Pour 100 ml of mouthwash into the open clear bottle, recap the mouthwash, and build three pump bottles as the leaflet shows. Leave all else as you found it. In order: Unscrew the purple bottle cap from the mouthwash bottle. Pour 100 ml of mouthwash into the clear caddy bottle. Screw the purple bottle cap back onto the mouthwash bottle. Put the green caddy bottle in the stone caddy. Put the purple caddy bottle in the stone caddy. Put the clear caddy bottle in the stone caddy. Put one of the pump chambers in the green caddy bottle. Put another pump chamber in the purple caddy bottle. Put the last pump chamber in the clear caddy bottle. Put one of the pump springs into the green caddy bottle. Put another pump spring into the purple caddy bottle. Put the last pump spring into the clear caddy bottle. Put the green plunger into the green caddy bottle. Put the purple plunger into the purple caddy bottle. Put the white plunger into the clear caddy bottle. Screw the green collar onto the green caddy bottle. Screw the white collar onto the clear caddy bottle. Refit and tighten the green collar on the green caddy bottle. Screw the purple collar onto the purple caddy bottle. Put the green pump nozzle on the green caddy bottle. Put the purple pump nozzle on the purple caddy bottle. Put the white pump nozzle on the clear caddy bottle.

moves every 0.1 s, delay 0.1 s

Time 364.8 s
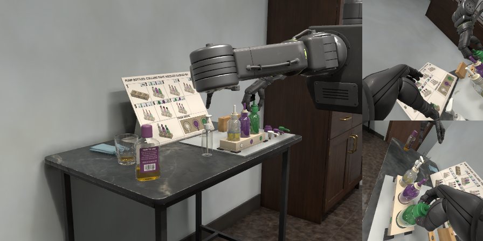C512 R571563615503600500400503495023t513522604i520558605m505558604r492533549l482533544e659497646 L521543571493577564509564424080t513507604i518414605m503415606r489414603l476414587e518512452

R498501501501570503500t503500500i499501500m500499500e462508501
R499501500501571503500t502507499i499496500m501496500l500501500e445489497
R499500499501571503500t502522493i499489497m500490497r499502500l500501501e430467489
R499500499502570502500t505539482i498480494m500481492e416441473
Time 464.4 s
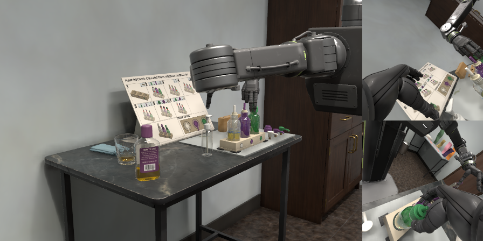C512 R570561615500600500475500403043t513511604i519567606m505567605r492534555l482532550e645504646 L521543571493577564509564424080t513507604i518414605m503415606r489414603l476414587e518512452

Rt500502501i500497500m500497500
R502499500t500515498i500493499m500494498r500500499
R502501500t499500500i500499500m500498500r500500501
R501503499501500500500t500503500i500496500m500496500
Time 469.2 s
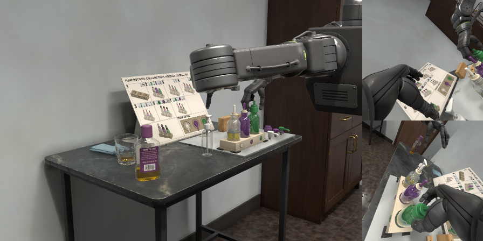C512 R571562615503600503412504453043t512512604i520568605m505567605r492534556l482533550e658494645 L521543571493577564509564424080t513507604i518414605m503415606r489414603l476414587e518512452

R500498498497431501500
R500498497496434501500
R500498497496452501500e469513500
hold
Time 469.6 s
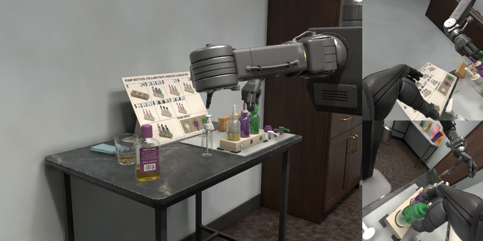C512 R571561615501600501463501407043t512512604i520568605m505567605r492534556l482533550e648502646 L521543571493577564509564424080t513507604i518414605m503415606r489414603l476414587e518512452

hold
hold
hold
hold
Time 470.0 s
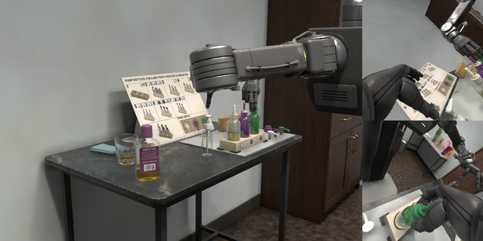C512 R571561615500600500472500404043t512512604i520568605m505567605r492534556l482533550e646502646 L521543571493577564509564424080t513507604i518414605m503415606r489414603l476414587e518512452

Rt500505500i500495500m500495500
R501499499
Rt500505500i500495500m500495500
Rt500504500i500495500m500495500
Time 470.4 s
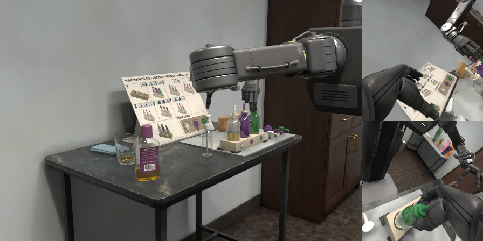C512 R571561615501600500472500404034t512516605i520563605m505563605r492534556l482533550e646502646 L521543571493577564509564424080t513507604i518414605m503415606r489414603l476414587e518512452

Rt500504500i500496500
Rt501513497i499494499m500494498r500500499l500500499
R501498500t503533488i498485496m499485494r500500497l500500498
R501496500t506546474i497476491m499477488l501500498
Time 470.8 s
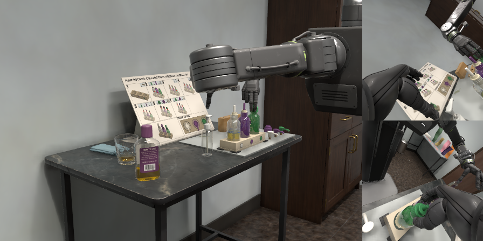C512 R571561615501600500472500404026t513521604i520559605m505559605r492534555l482533549e646502646 L521543571493577564509564424080t513507604i518414605m503415606r489414603l476414587e518512452

R501494500t505540479i497478492m499479490l501501498
R501493499t504535484i497480494m499481492r500500498l501501498
Rt504528489i498485495m498484494r500500498
Rt503519494i499489498m500488497r500500498l500500498
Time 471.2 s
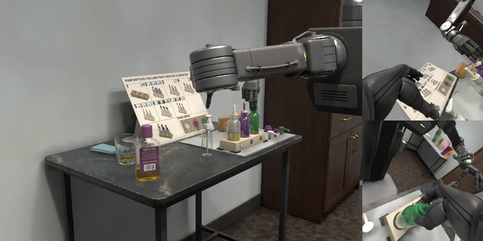C512 R571559615501600500472500404025t512521604i520559605m505559605r492534552l483534547e646501646 L521543571493577564509564424080t513507604i518414605m503415606r489414603l476414587e518512452

R501498500t502514496i499492498m500492498r500500498l500500498
Rt501510498i499494499m499494499r500500498
Rt500507498i499495499m500495498r500500498l500500498
Rt500505499i499496499m500496499
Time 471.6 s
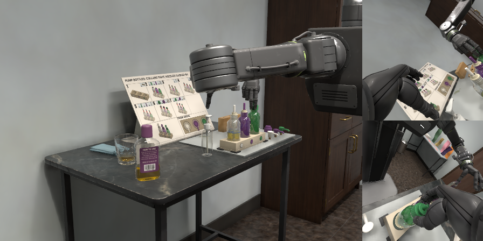C512 R571559615501600500472500404027t513520604i520559605m505559605r492534550l482534545e646501646 L521543571493577564509564424080t513507604i518414605m503415606r489414603l476414587e518512452

Rt500504499i499497499m500497499r499501499l500501499
R501501499t501510498i499495499m500495498r499502500l500500501
R501504499t502520495i499491498m500491497l500500501
R501506499t503531488i498485495m500485494
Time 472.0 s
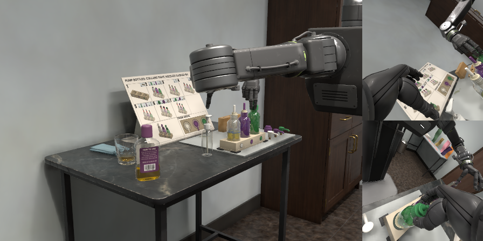C512 R571559615501600500472500404027t513519604i520559605m505558605r491535549l482534544e646502646 L521543571493577564509564424080t513507604i518414605m503415606r489414603l476414587e518512452

R501507500t504536484i498482494m499482493r500501499l500501499
R501506500t504534485m499483493
R501505500t503531487i498483495r500501498
R501504499501497500500t502526490i498486496m500487495l500500499
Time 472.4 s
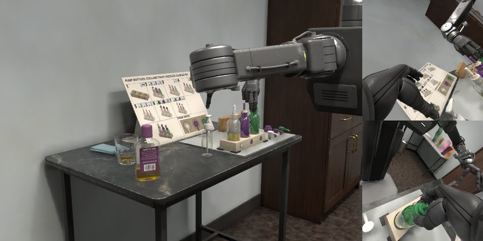C512 R571561615500600500472500404025t513521604i520558605m504558605r491536548l482535544e646502646 L521543571493577564509564424080t513507604i518414605m503415606r489414603l476414587e518512452

R501503499500491500500t501519494i498490498m501490497
R501503500500482500500t501514496i499493498m501493498
R501503500500473500500t500511498i499495499m501495499e477501497
R501503499500466500500t500509498i499496499m500496499e468492494
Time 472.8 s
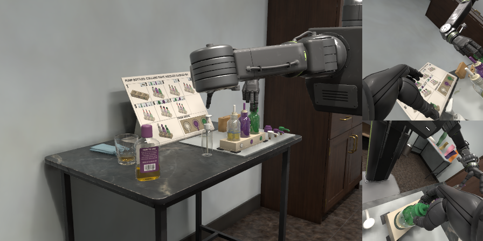C512 R571561615500600500487500401026t513519604i520558605m505558605r491536547l482535543e643503646 L521543571493577564509564424080t513507604i518414605m503415606r489414603l476414587e518512452

R502502499500463500500t499510498e465484492
R502502500500461500500t499517496i499492499m500493498e461475488
R502502500500460499500t499528490i499486496m500488496r500499501l501500501e457467483
R502502500500466499500t500540481i498479493m500482492e462467482
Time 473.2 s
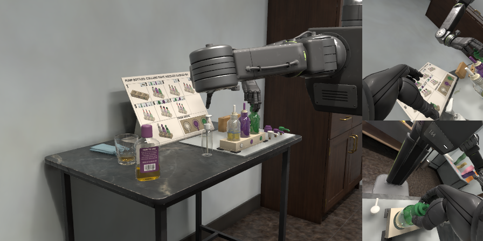C512 R571562615500600500528500404026t517520604i520559605m504557604r491536547l482535543e631496642 L521543571493577564509564424080t513507604i518414605m503415606r489414603l476414587e518512452

Rm500483493
R502501500501489500500t499535484i498482494m500483493r500501499l500500499
R502501501t499528489i499486496m500486495r500501498
Rt497521493i499490497m501490496
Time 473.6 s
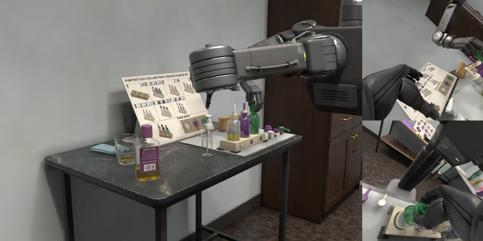C512 R571562615500600500545500411023t514522604i520557605m504557605r491536547l482535543e626491639 L521543571493577564509564424080t513507604i518414605m503415606r489414603l476414587e518512452

Rt496512497i499494499m501494499r500501498l500501498
Rt497504499i499499500m501498500r500501498
R501501500500500500500t500501500i499500500m501500500r500500501l500500501
Rt500501500
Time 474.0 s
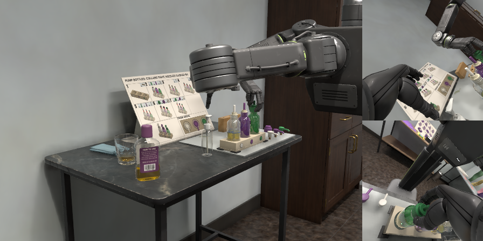C512 R571562615500600500546500411028t512518605i520559605m505559605r492537545l482536541e625490639 L521543571493577564509564424080t513507604i518414605m503415606r489414603l476414587e518512452

R501499500i500499500m500499500l500499501e497496498
R501497500t500501500i500499500m499499500r500500499l500500499e497494497
R501496499t500501500i500501500m499500500e498495498
Rt500499500i500502500m500501500e499498499
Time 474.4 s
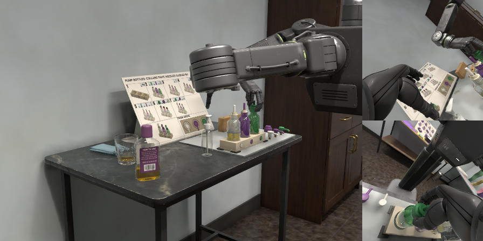C512 R571561615500600500545500411030t512517605i520559605m504559606r492536546l482535542e625489638 L521543571493577564509564424080t513507604i518414605m503415606r489414603l476414587e518512452

R501497499500505500500i500503500m500503500
R501498500500513500500t500495499i500504500m500505500r500500501l500500501
R501499500500531500500t500493500i500507500m500507500r500497503l501499504
R501500500500549501500t500495500i500505500r500499504l500499503e543514516
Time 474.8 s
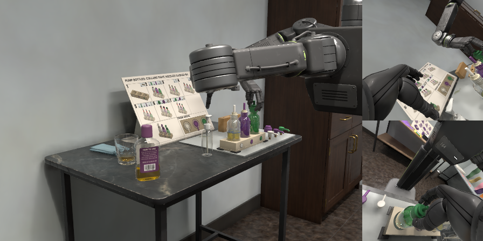C512 R571561615500600501534500406038t512513604i520564605m505564606r492536547l482535543e628489639 L521543571493577564509564424080t513507604i518414605m503415606r489414603l476414587e518512452

R502500500500564501500m501503500r500498506l501498505e560525520
R502499500500571501500r500499505l500499502
R501499501499574501500r500500503l501498503
R501498500500574502500r500500502e553497503
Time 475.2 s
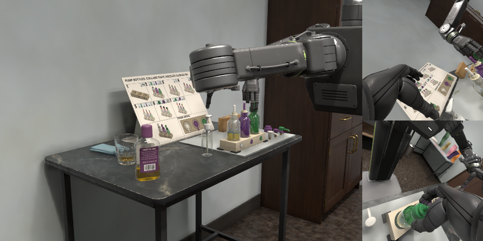C512 R571561615501600502462502407044t512511605i520567605m505567606r492534553l482533547e646493645 L521543571493577564509564424080t513507604i518414605m503415606r489414603l476414587e518512452

R500498499499569502500t501501500r500500502l500499502e541491499
R500497498499562503500l500500501
R500497498499557503500r500500502e516481495
R500498497499553503500l500501501
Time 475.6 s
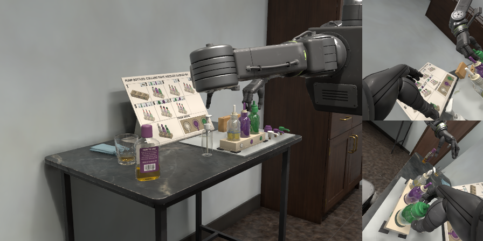C512 R571561616502600502410503457043t513511605i520567605m506567606r492534555l482532549e657489644 L521543571493577564509564424080t513507604i518414605m503415606r489414603l476414587e518512452

R500498497499552502500
R499498498500554502500e493505502
R499498500500561502500
R498497501501568503500e462504500
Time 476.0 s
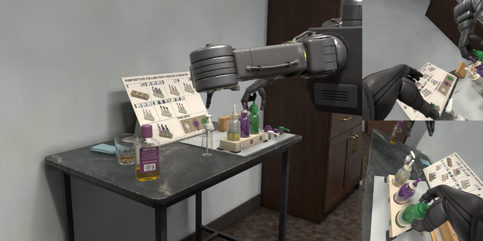C512 R571561615503600500401503515043t513511605i520567605m506567606r492534556l482533550e656489644 L521543571493577564509564424080t513507604i518414605m503415606r489414603l476414587e518512452

R498497501501573503500e446495496
R499497500502568503500e437481488
R500498499502547502500
hold
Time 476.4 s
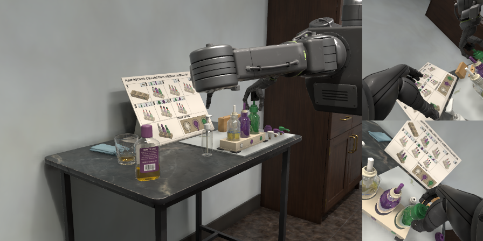C512 R571561615500600499436501576043t513511605i520567605m506567606r492534556l482533550e640486642 L521543571493577564509564424080t513507604i518414605m503415606r489414603l476414587e518512452

R502499500502510500500
hold
hold
hold
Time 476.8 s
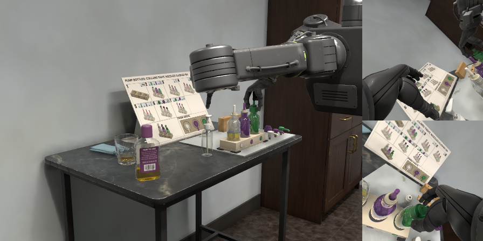C512 R571561615500600500442499582043t513511605i520567605m506567606r492534556l482533550e637485641 L521543571493577564509564424080t513507604i518414605m503415606r489414603l476414587e518512452

Rt500501500i500499500m500498500e497494498
Rt500505500i500495500m500494500
hold
R501500500t500505500i500495500m500494500e498495498
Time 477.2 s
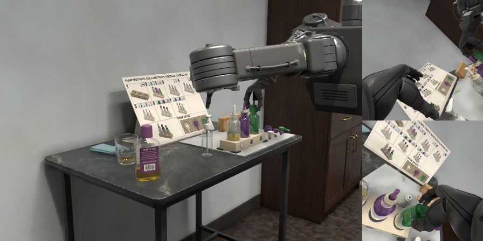C512 R571561615500600501442499582036t513515605i520563605m505563606r492534556l482533550e636483640 L521543571493577564509564424080t513507604i518414605m503415606r489414603l476414587e518512452

R501501500t500505500i500494500m500495500e497494497
R501502500t500505500e496493496
R501503500t500510498i499495499m500495498r500500499
R501503500500498500500t503531489i498486496m499485494r500500498l500500498
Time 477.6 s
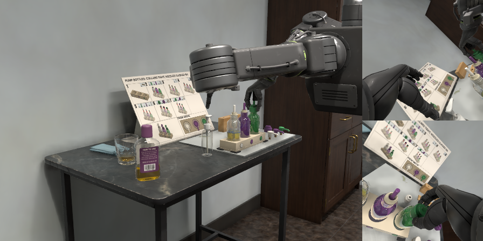C512 R571561615500600501443499582029t513518605i520559606m506559606r492534556l482533550e635481639 L521543571493577564509564424080t513507604i518414605m503415606r489414603l476414587e518512452

R501503500499489500500t505544477i497479492m499478489r500500497l501500498
R501502500499476499500t504538481i498481493m499481491e524507508
R501502499499459499500t503535485i498481494m499481492r500500498l501501498e543521514
R501502499500444499500t502529489i498485496m498484495r500500498e558533517
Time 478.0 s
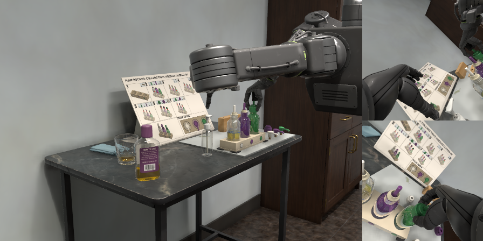C512 R571562615501600500427501568025t514520604i520558605m506558605r492534553l483533547e641483641 L521543571493577564509564424080t513507604i518414605m503415606r489414603l476414587e518512452

R502502500500434500500t500522493i499489497m499488496r500500498l500500498e560535513
R503502500500430500500t496517495i499492498m499492498r500500498l500500498e549523507
R503502500499432501500t493513497i500494499m500495499r500500498
R501501501499437502500t492509498i500495499m501497500r500500498l500500498e516508501
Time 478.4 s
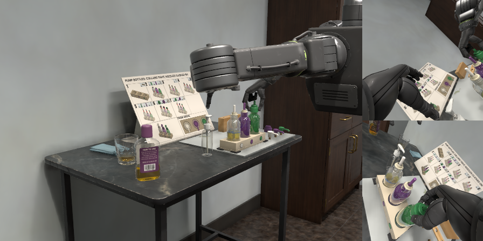C512 R571562615504600501400504502026t518520604i520559605m504557605r492534550l482534545e657491645 L521543571493577564509564424080t513507604i518414605m503415606r489414603l476414587e518512452

R499501501499440503500t492506499i500497500m501497500r500501498l500501499e507522504
R499500501498438502500t493510498i500494499m501495499
R500500500498434502500t496516496i499492498m500491497
R500500499497430501500t499518495i499492498r499501499l500501499
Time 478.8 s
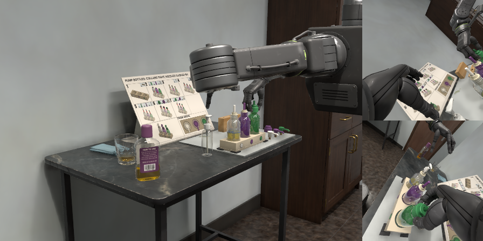C512 R571562615502600503421504439027t512519604i521558605m505558605r492535549l482534544e656497646 L521543571493577564509564424080t513507604i518414605m503415606r489414603l476414587e518512452

R500499498497428501500t499516496i499493498e458521501
R501499498497427500500t499515497m501492498e446511497
R501499498497427500500t500512497r500501499e440497492
R501499497497426500500t501510498i499495499m500494498e432476484
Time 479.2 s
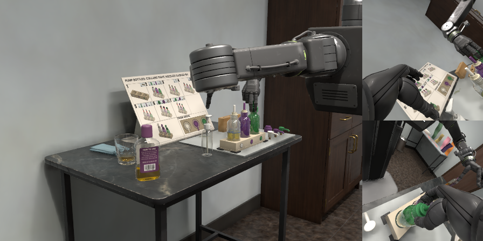C512 R571562615501600502488502401025t510520604i521557605m505558605r491535548l482535543e642502645 L521543571493577564509564424080t513507604i518414605m503415606r489414603l476414587e518512452

R501499498498435500500t502508498i499497499m500495498e432454475
R501498499499456500500t502508499i499497500m500495499
R501498501
Rt500515497i498494499m500493498r500500501
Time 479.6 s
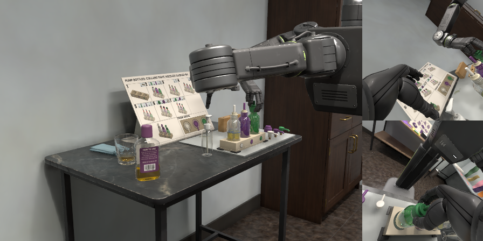C512 R571562615500600500543500410027t513518605i521558606m505558606r491536547l482535543e626491639 L520543571493577564509564424080t513507604i518414605m503415606r489414603l476414587e518512452

hold
Rt500509498i499496499m500495498r500500499
Rt500507499r500499500
Rt500505499i499497499m500496499r500499501l500499501
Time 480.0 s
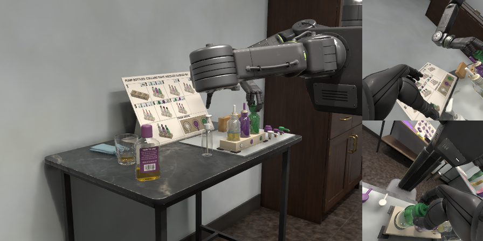C512 R571562615500600500545500411027t512519605i520558606m505558606r492536547l482535543e625490639 L521543571493577564509564424080t513507604i518414605m503415606r489414603l476414587e518512452

R501498499r500499502l500499502e496497498
R501496500i499498499m500497499r500500502e496494497
R501494500t501507499r500500502l500499502e497492497
R501492500t501509498i499496499m500495498e498492497
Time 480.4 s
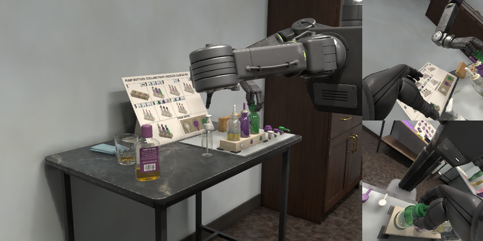C512 R571561615500600500545500411028t512518605i520558605m505558606r492535550l482534545e625488638 L521543571493577564509564424080t513507604i518414605m503415606r489414603l476414587e518512452

R501492499t501512498i499494499m500493498r500500499l501500500e498492497
R502492499t501515496i499493498m500492497l501501498e498493497
R501493500t501516496i499492498r500501498
Rt501515496i499493498r500501498
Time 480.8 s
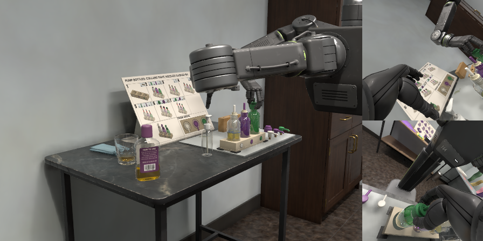C512 R571559615500600500545500411026t512519604i520558605m505558606r492535549l482534544e625486637 L521543571493577564509564424080t513507604i518414605m503415606r489414603l476414587e518512452

R501498500t501514497i499493499l500501499
hold
hold
Rt501513498i499494499m500493498
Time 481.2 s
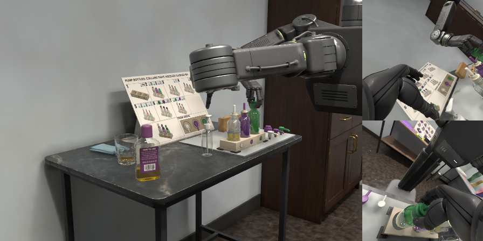C512 R571558615500600500545500411026t512519604i520558606m505558606r492536548l482535543e625485637 L521543571493577564509564424080t513507604i518414605m503415606r489414603l476414587e518512452

Rt501511498i499495499m500494498
Rt501509499i499496499m501495499 Lt500497500i499502500m500502499r500502500
R502503500t501507499i499497499m501496499 Lt500491500i499507500m500508499r500508500l500504502
R502505500t501506499r500499501l500499501 Lt500488500i500511500m500511500r500511500l500507503
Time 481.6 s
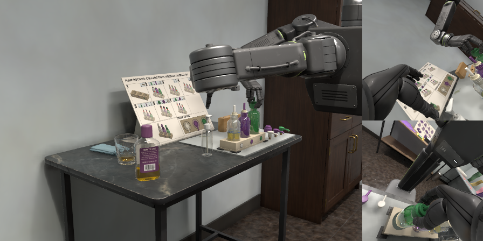C512 R571558615500600500545500411027t512518605i520558606m506558606r492536548l482535543e625486637 L521543571493577564509564424073t513503605i517417606m504418605r489417603l476415587e518512452

R502507500m500496499r500499502l500499502 Lt500489500i500511500m500513501r500511500l500507503
R501507500t501506499m500497499 L502500501499500499500t500489500i500511500m500512501r500511500l500506503
R501506499t500505499i499498500r500500502l500499502 L506503507496501496500t500488500i500511500m500512500r500511500l500509502
R501504499r500500502l500499502 L509505512493502493500t500488500i500511500m500513500r500512500l500514501
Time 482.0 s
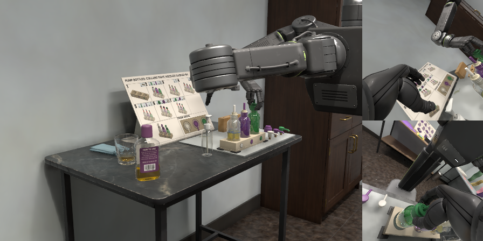C512 R571561615500600500545500411028t513518605i520558605m506558606r492535550l482534545e625487638 L521543572494578563510563423044t513489605i517432606m504433606r489432603l477424591e517512453

L509505511493502493500t500490500i500512500m500513500r500512500l500513500
R501501500t500506499 Lt500490500i500512500m500506500r500512500l500511500
Ri500497499 Lt500494500i500507500m500506500r500506499l500508500
Li500505499m500503499r500504499
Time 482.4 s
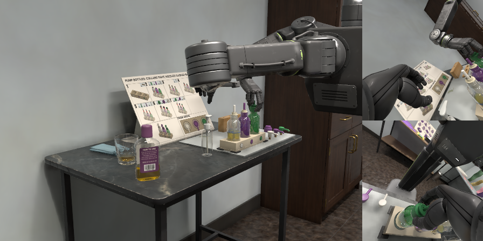C512 R571562615500600500545500411028t513518605i520558606m506558606r492535551l482533547e624487638 L523545575500581558513558419020t513477605i517445606m504444606r489446602l477440592e515510457

Rm500496499 Lt500495499i500505499m500503499l500505500
Rt501507499 Lt500499500i500501500r501500500l500501500
Rt501508498r500500499l501501499 Lt500493498i500503499m500502499r500501500l500502500
Rt500504499i499499499m500498499 L505502506497501497500t500499500i500499500m500501500
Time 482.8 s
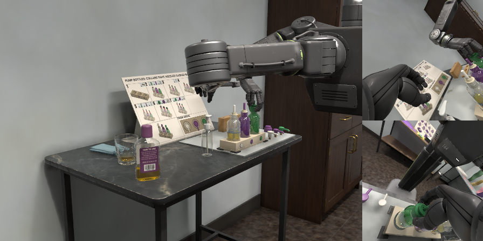C512 R571562615500600500545500411028t513518605i520558605m506558606r492535551l482533546e624487638 L523545574500581558513558419014t513474604i517449605m504447605r490447602l477444592e515510457

Rt500499500i499500500m500501500r500500501l500499500 L511506515491503491500
R501499500i500501500r500500501l500499501 L517510523486504486500t500502501m500499501l500501500
R501498500t500498500i500502500m500502500 L520513527483505483500
R501497500500503500500t500498500i500502500m500502500 L521514529482506482500
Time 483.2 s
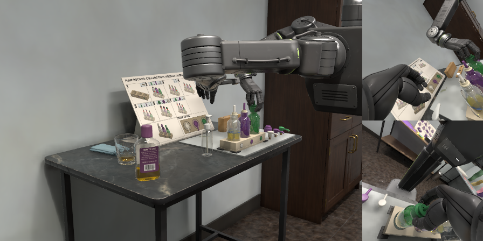C512 R571561615500600500545500411031t513516605i520560605m505560606r492535552l482533547e624487638 L527548580513587548516546413014t513474605i517448605m504447605r489447602l477445592e511505467

R501497500500509500500t500496500i500503500m500504500 L521514529482506482500
R501498500500520500500t500494500i500507500m500508500r500500501l500500501 L520513527483505483500
R501499500500532500500t500496500m500506499r500499502e527511513 L518511524485504485500e506451561
R502500500500541500500t500498500r500499503l500500501e539520517 L514510523486502487500e505473550
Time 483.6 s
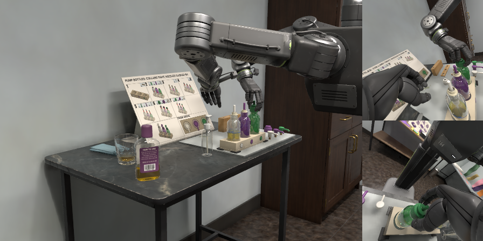C512 R571561615500600500529500404042t513511605i520566605m506566606r492535552l482533547e628488639 L534553589534590529517525405014t513474605i517448605m504447606r489447602l477445592e510490486

R502500500500550500500l500500501e549525518 L514510524486502487500e500506540
R501499500500558501500l500500501 L517513526485504485500e496531536
R500499499500563501500r500500501l500500501e554511510 L521514527484505482500
R500498499500566501500t500501500l501500501 L522515527483506481500
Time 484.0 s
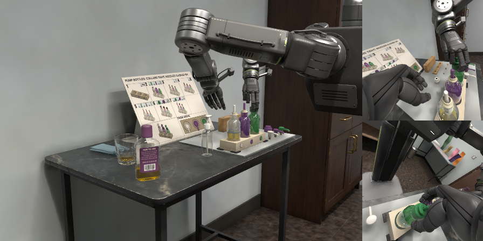C512 R571561615501600501470502405044t513511605i520567605m506567605r492534555l482533549e644493644 L539557597548587513516506401014t513474605i517448605m504447606r489447602l477445592e509494499

R500499499500565501500l501500501e545497502 L522515527483505481500
R501498499500565502500e534492498 L522515528483505481500
R500498498499562502500l500500501e526494498 L521515527484505482500
R500497497499558503500e520506500 L520514525485504483500
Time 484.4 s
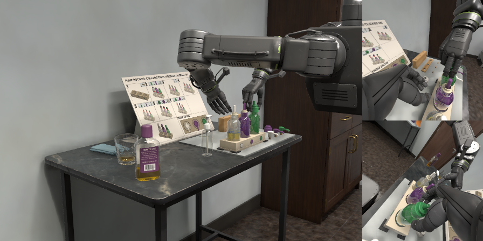C512 R571562616503600502414503449043t513511605i520567605m506567605r492534555l482533550e656491645 L546562605566575494509484402014t513474605i517448605m504447606r489447602l477445592e511506513

R500498497499557503500 L519514525486504484500
R499498498500560503500 L519515526485504484500
R498497499501564503500 L520517527484505483500
R497497500501567503500 L521517527484505483500e539538551
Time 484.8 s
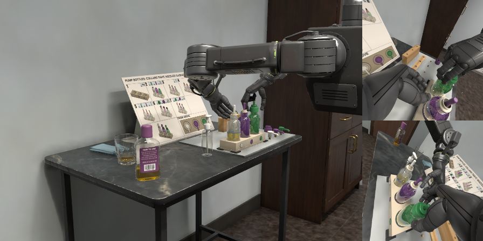C512 R572562615503600500401503511043t513511605i520567605m506567605r492534555l482533550e658495645 L553566614578559478499467406014t513474605i517448605m504447606r489447602l477445592e518515528

R497497500501568502500e450493498 L522517522485504484500e541537545
R498498499501568502500e434472489 L523519512489503489500
R499497499502559501500e433460482 L521518503494501493500
R500498499503540501500 L514512498
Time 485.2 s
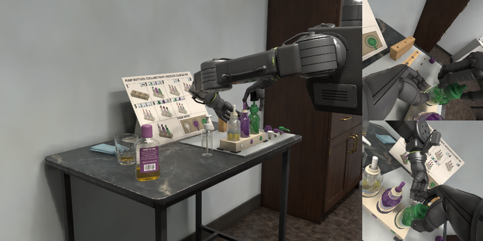C512 R571561615500600498433502574043t513512605i520567605m506567605r492534555l482533550e641489643 L560572619584543468489455411014t513474605i517448605m504447606r489447602l477445592e528525540

R501498500503521500500
R502499500
R502499500501503499500 L502500499
hold
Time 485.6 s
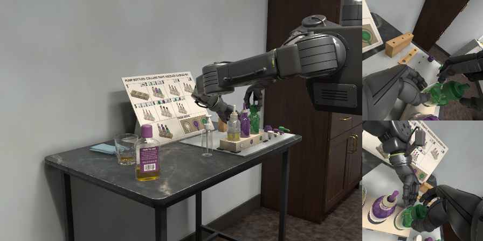C512 R571561615500600500448500585043t513512605i520567605m506567605r492534555l482533550e635485641 L562573619585542468489455411014t513474605i517448605m504447606r489447602l477445592e529526540

hold
hold
hold
R500500499
